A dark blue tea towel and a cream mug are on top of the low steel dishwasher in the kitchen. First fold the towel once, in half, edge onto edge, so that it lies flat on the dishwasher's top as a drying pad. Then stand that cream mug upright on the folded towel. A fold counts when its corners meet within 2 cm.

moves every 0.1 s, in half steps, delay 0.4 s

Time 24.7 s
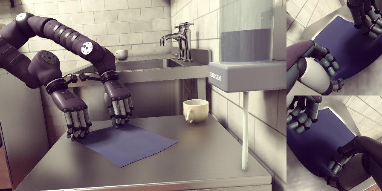C512 R447570425500600500579500438006t515529640i521553641m504548641r487547636l473550621e346467425 L474569448500600500452500588017t516472640i521434640m504445640r487448636l473446621e386476502

Rt500504499m500498499 Lr500501500
Rt501509498i499497498m500497498 Ll500501500
Rt501512497i499496498m500497498
R496498498 L498494498
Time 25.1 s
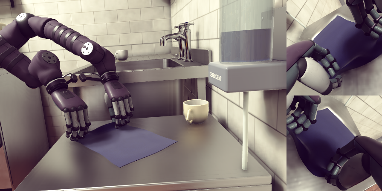C512 R447569425500600500579500438001t515530641i522548641m504544642r487543636l473545621e346467425 L474570448500600500452500588007t516464638i521438639m504448639r487445636l473443621e386476502

R496486496 L498482500
R496468496 L500464500
R496448496 L502444500m500501501
R496440498 L500440500
R496448498 L500446500t500499500i500501500m500501500
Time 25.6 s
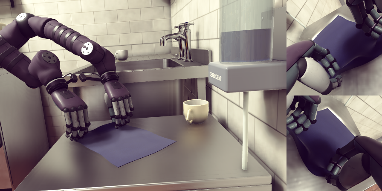C512 R447569425500600500579500438000t515531640i522547641m504544641r487543636l473545621e346467424 L474570448500600500452500588006t516464638i521438639m504448639r487446636l473444621e386476502

R498464496e499480478 L500464498r500501500
L500480498l500501500
Lt500499500m500501500
hold
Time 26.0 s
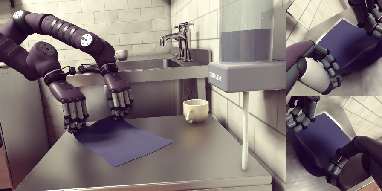C512 R446562424500600500579500438000t515531640i522547641m504545641r487543636l473545621e344464421 L474562448500600500452500588006t516464638i521438639m504449640r487446636l473444621e384474501

Li500501501
Lt500499500m500501500r500501500
Ll500501500
Lt500498500i500502500m500502500
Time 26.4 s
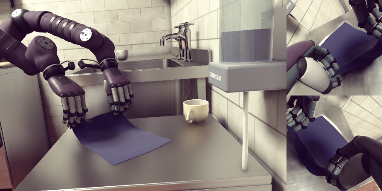C512 R446558424500600500579500438000t515531640i522547641m504545641r487543636l473545621e343461419 L474558448500600500452500588004t516463638i521439639m504449640r487447636l473445621e383472501

Lr500501500
Lt499498499m500502499l500501500
Lt499497499i500501499m500503499r500502500l500502500
hold
hold
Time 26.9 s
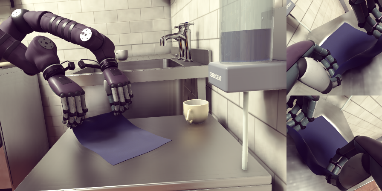C512 R446558424500600500579500438000t515531640i522547641m504545641r487543636l473545621e343461418 L474558448500600500452500588002t516462639i521441640m504450641r487448636l473446621e383472501

Li500501500
R498490498 L498488498
R498474498 L498474500
R498446498 L498444500
R498414498 L500414500
R500386496 L500386500e478478495
R498368496 L498368500
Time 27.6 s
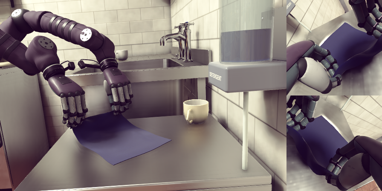C512 R446558424500600500579500438000t515531640i522547641m504545641r487543636l473545621e343461418 L474558448500600500452500588002t516462638i521442640m504450641r487450636l473448621e383472501

R498362496 L496362502
R496360498 L496358504
R492360502 L492360506
R487362509 L487362515
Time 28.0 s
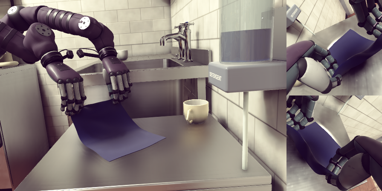C512 R446543424500600500579500438000t515531640i522547641m504545641r487543636l473545621e340455410 L474543448500600500452500588002t516463638i521442640m504450641r487450636l473448621e378468500

R489378509 L489378511
R496408500 L496406500
R513456479 L513454479
R533508458 L533506456
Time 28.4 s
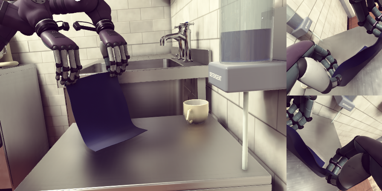C512 R446523424500600500579500438000t515531640i522547641m504545641r487543636l473545621e339451403 L474523449500600500452500588002t516463638i521442640m504450641r487450636l473448621e376464498

R546548441 L546550441
R552574433 L552576435
R552588431 L552588433
R552594433 L552592433
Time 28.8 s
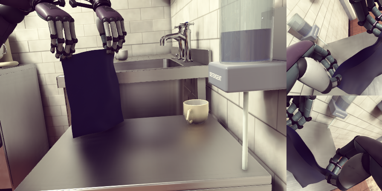C512 R445506424500600500579500439000t515531640i522547641m504545641r487543636l473545621e339449399 L473506450500600500452500588002t516463638i521442640m504450641r487450636l473448621e375462495

R552596433 L552594433
R552594435 L552596433
R546592441 L546592439
R537588452 L537588452
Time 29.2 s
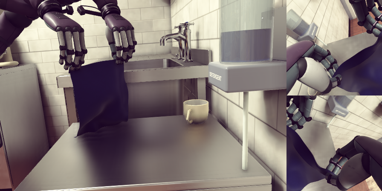C512 R455518413500600500579500439000t515531640i522547641m504545641r487543636l473545621e346450399 L483519439499600500452500588002t516463638i521442640m504450641r487450636l473448621e387470489

R515580477 L517580479e526534498
R489570513 L489570513e502514528
R465562542 L465560544e479496553
R452558561 L452556561
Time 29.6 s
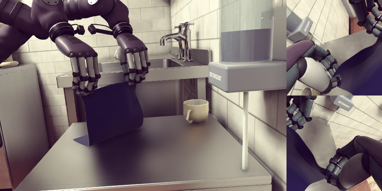C512 R464535403500600500579500438000t515531640i522547641m504545641r487543636l473545621e355454402 L492535428499600500452500588002t516463638i521442640m504450641r487450636l473448621e397478483

R448558565 L448556565
R450560561 L450560561
R457554553 L457556551
R468542538 L468544538
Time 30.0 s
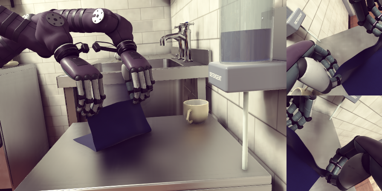C512 R463547405500600500579500438000t515531640i522547641m504545641r487543636l473545621e354457409 L490547430500600500452500588002t516463638i521442640m504450641r487450636l473448621e395479490

R479528523 L479528523
L489512511
hold
hold
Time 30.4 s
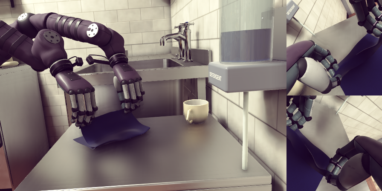C512 R455557415500600500579500438000t515531640i522547641m504545641r487543636l473545621e349461417 L483557440500600500452500588002t516463638i521442640m504450641r487450636l473448621e390477497

R498498498
hold
hold
hold
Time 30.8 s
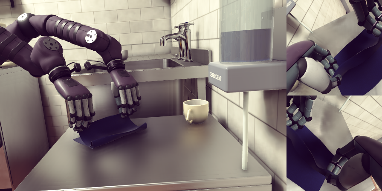C512 R453560417500600500579500438000t515531640i522547641m504545641r487543636l473545621e349462418 L481560443500600500452500588002t516463638i521442640m504450641r487450636l473448621e389477499

R498502500 L498502500
R496506502 L500506502
R494512506 L500510506
R495514508 L500514508
R494514506 L500514508
R494512504 L500512504
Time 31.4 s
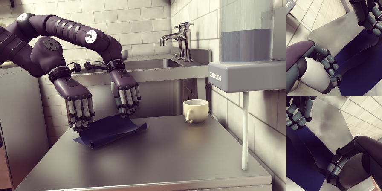C512 R453560418500600500579500438000t515531640i522547641m504545641r487543636l473545621e349462418 L481560443500600500452500588002t516463638i521442640m504450641r487450636l473448621e389477499

R496506502 L500506502
hold
hold
hold
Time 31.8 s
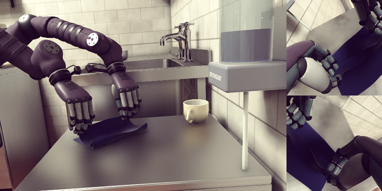C512 R452563419500600500579500438000t515531640i522547641m504545641r487543636l473545621e349464420 L481563444500600500452500588001t516462638i521442640m504450641r487450636l473448621e390478499

Rt501510498i499496498
Rt501505499i499501499m500502499r499505500l499506501 Lt500502500i500498500m500498499r500496500l500496500
Rt500495500i500511500m500513500r499516501l499513501 Lt499512501i500495501m500490500r500489500l500489500
Rt500488500i500517500m500515499r499520500l500517500 Lt499518501i500493501m500485500r500486500l500490500
Rt500486500i500516500m500514499r501513499l500518499 Lt500516501l500488500
Rm500511500r501510499l501512499 Lm500493500r500493500
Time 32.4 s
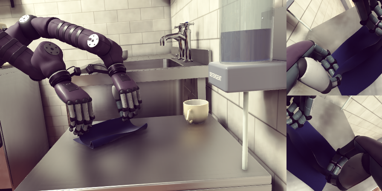C512 R452563419500600500579500438000t515531640i521548641m504545642r487543636l472546621e349464420 L481563444500600500452500588002t516463638i521442640m504450641r487450636l473447621e390479499

Rm500506500
hold
hold
hold
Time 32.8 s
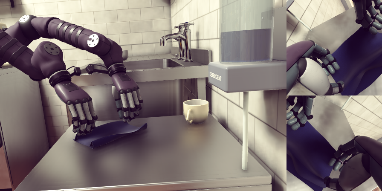C512 R452563419500600500579500438027t515520640i521564641m504561640r487561636l472565621e349464420 L481563444500600500452500588029t515479640i521435641m504436641r487436636l473434621e390479499

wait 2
R500486498504500504500 L500486498504500504500
R500476496511500509500 L500474496511500509500
R502468494521500517500 L502466494519500515500
R502468492527500522500 L503466492527500522500
R503472492532500526500 L505472492532500526500
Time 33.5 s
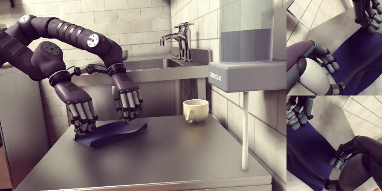C512 R452563419500600500579500438032t515518640i521566641m504565641r487566636l473569621e349464420 L481563444500600500452500588032t515481640i521435641m504435640r487434636l473432621e390479499

R505476492532500528500 L505478492534500528500
R503482492530500524500 L504482494530500524500
R502486494523500519500 L502486494525500518500
R500490496515500511500
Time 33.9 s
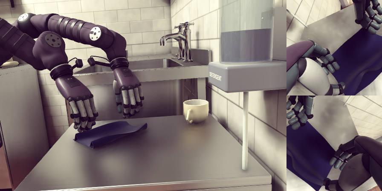C512 R452558419490599511578515439032t515518640i521566641m504565641r487566636l473569621e354458410 L481558444490599511453486587032t515481640i521435641m504435640r487434636l473432621e392478494

hold
hold
hold
hold
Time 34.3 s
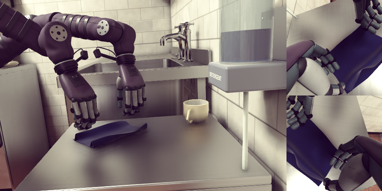C512 R452555419477593527575535443032t515518640i521566641m504565641r487566636l473569621e363454395 L481555444476593527456465583032t515481640i521435641m504435640r487434636l473432621e400481482

R499492486500498500500 L494498498498500498500t500507500i500493500m500493500r500494500l500493500
R502484472500496498500 L490498497496498496500
R507470445498494496500 L486498497494494492500
R511458425498490494500 L482498493489492489500
R512450407496488494500 L476500494485490487500
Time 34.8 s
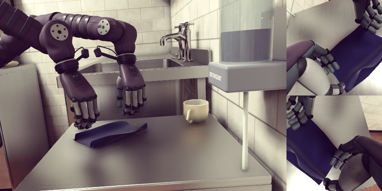C512 R452555419476593528574536444032t515518640i521566641m504565641r487566636l473569621e364454394 L481555444476593528456464582032t515481640i521435641m504435640r487434636l473431621e400482481

R514444397496486494500 L474498494483490485500
R513444393496486494500 L472498494483490485500
R515444391496486492500 L471500492483490483500
R515446391496486492500 L469504490483490483500
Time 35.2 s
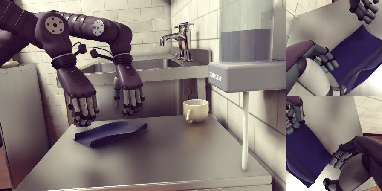C512 R454549408477594526578534447032t515518640i521566641m504565641r487566636l473569621e362451387 L479555443480595522451471582045t515488640i521428641m504428641r487428636l473425621e395477486

R515450391496486492500 L467506488483488483500
R517454389495484490500 L465510488481488481500
R515456389495482490500 L463512486481488481500
R515458393495482490500 L465520488481488483500
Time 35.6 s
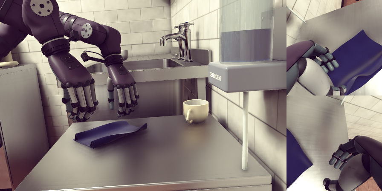C512 R457540390479595522583529453032t515518640i521566641m504565641r487566636l473569621e359447375 L475556441489599512445484582045t515488640i521428641m504428641r487428636l473425621e387471491

R514462399496484492500 L469526488485490485500
R513466413496486492500 L479538491489492491500
R510470427496490494500 L488546495494496494500
R507474443496492494500 L494546496
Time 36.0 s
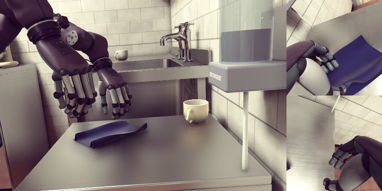C512 R460533373481597518588524460032t515518640i521566641m504565641r487566636l473569621e358446366 L470558439498600502439497579045t515488640i521428641m504428641r487428636l473425621e381467494

R505478454498494496500 L496542498498500498500
R502484468 L498528500
R501488480500496498500 L498518500
R499492490 L498508500
